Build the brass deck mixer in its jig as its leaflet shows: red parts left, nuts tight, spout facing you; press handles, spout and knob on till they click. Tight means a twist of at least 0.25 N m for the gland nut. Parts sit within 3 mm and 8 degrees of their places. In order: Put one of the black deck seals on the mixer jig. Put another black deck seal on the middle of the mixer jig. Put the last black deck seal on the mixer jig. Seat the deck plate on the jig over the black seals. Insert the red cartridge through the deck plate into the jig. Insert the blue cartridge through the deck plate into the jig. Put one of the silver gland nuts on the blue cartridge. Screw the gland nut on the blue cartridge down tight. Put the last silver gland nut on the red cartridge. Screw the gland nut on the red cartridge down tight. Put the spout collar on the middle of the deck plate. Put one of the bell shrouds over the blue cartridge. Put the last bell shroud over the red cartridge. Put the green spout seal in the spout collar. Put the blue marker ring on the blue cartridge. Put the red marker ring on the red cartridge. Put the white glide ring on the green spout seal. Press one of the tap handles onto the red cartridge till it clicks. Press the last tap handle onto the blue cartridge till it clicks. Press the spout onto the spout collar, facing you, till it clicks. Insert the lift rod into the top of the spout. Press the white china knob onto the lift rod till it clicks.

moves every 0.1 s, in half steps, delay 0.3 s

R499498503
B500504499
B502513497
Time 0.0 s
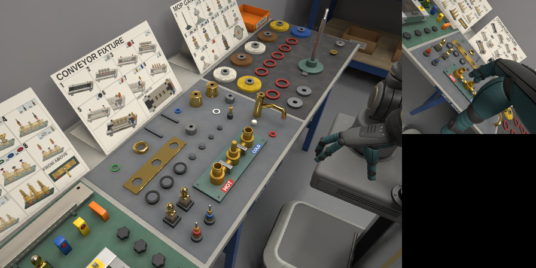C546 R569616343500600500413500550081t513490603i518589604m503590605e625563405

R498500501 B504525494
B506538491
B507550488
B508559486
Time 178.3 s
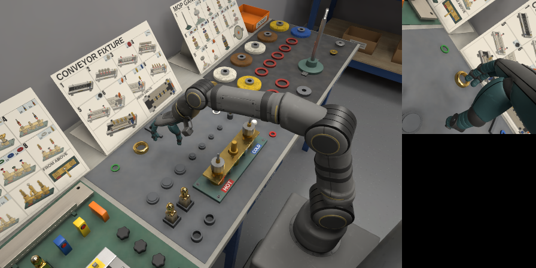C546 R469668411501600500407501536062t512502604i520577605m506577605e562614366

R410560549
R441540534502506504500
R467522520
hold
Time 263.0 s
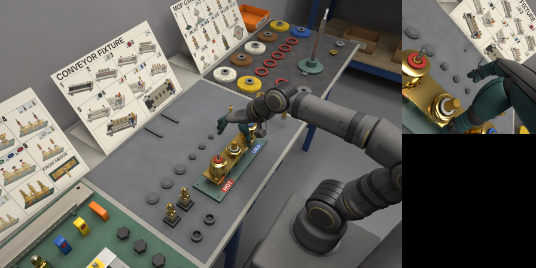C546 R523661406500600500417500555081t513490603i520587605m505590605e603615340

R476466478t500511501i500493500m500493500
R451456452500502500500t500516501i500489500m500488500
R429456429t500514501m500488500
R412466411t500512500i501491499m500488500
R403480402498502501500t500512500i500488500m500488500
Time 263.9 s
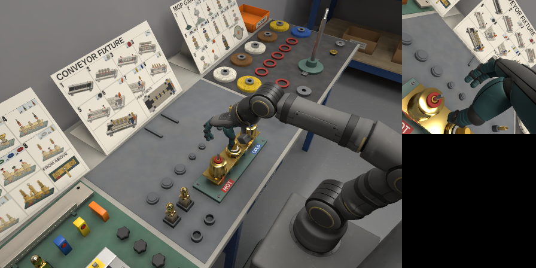C546 R508653390500600500418500557046t513511605i520569605m505571605e598613340

R422566417498502501500t501513497i499493499m500493498
R434556429t500502500i500499500m500498500
R455538455t500498500
R476520476499500503500t499494501
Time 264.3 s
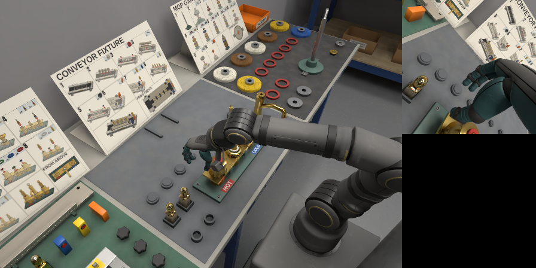C546 R494661376501600500418500558037t513515605i520564605m505566605e591611343

hold
hold
hold
hold
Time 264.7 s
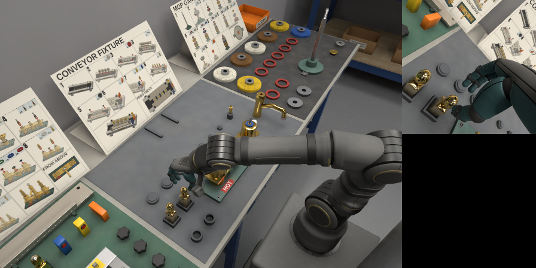C546 R486667369500600500419500559035t513516604i520563605m505563605e586610345

R503512501
R505528502
R507548501
R504564500
R503570501
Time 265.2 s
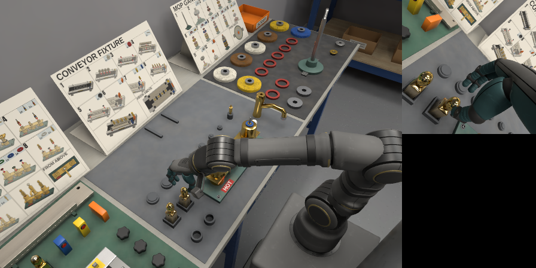C546 R486668368500600500419500558036t513515604i520563605m505564605e587610345

R501566502
R501548502
hold
hold
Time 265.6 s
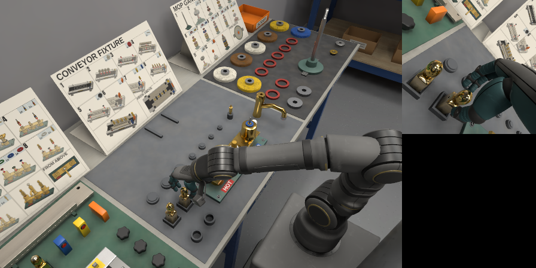C546 R487677368500600500419500558036t513515604i520563605m505564605e585610346

Rt500504500i500498500m500497500
Rt500509500i500492500m500492500
Rt500513500i500488500m501488500
Rt500511500i500488500m501489500
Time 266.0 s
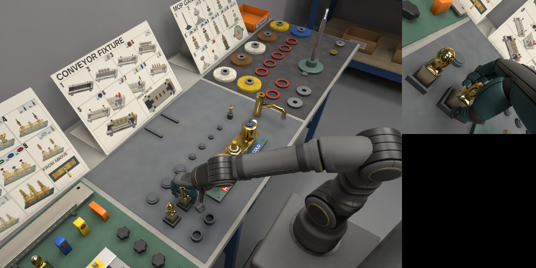C546 R487682368500600500419500558036t513515604i520563605m505564605e584610346

Rt501507498i500498499m500497498
Rt502520492i499493496m499492495
Rt504532485i498487494m499487492
Rt504532484i498485494m499485492
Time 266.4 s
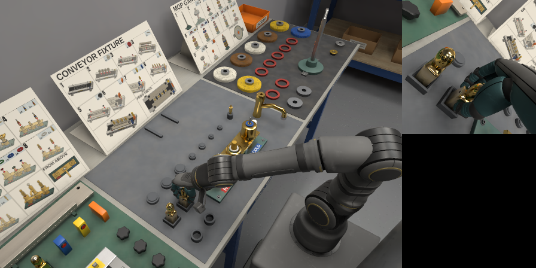C546 R487682368499600500419500558021t512522605i520555606m506556607e584610346

Rt504532484i497482494m499483492
Rt504531485
hold
hold
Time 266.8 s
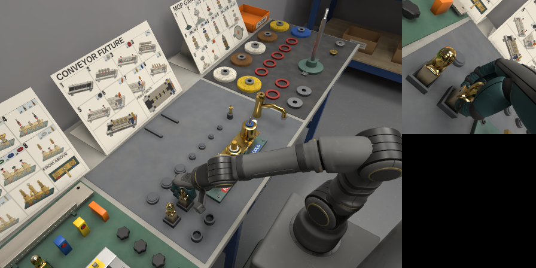C546 R487682368500600500419500558019t513525604i520557605m506557605e584610346

R499472503
R502444504
R513410514
R531392528
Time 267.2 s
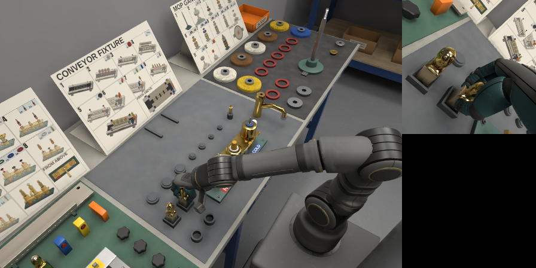C546 R487682368500600500419500558019t513525604i519557605m505556605e584610346

R545382541500502500500
R553380548
R559382552
R563388554499502498500
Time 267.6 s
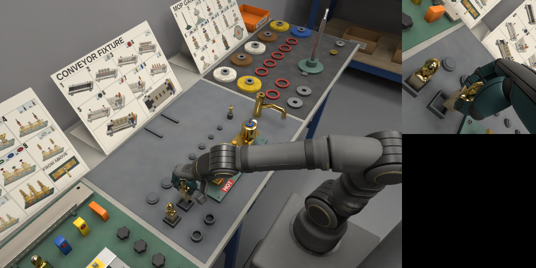C546 R490669371499600500419500559019t513525604i519557605m505556605e590611343

R565404558
R565428558501504497500t502531485i499482494m499483493
R565462558e525512482
R561490555
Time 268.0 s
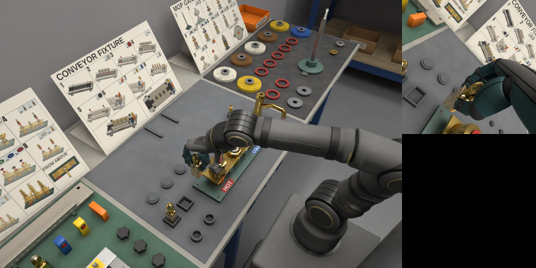C546 R499652378499600500420500559019t513525604i519557605m505556605e596613340

R545504541500502500500
hold
R510502511
hold
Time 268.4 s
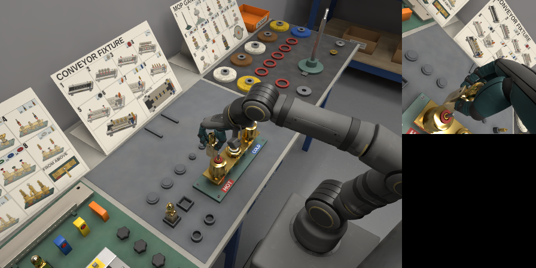C546 R509646386500600500420500561019t512525604i520556605m504556605e600614338

hold
hold
R501502502
R500506500501500502500
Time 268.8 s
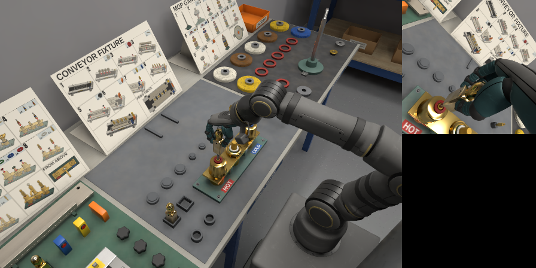C546 R511646388500600500421500561019t512525604i520556605m504556605e601615338

R500514500
R500522500
R501538502
R501546502
R501546502
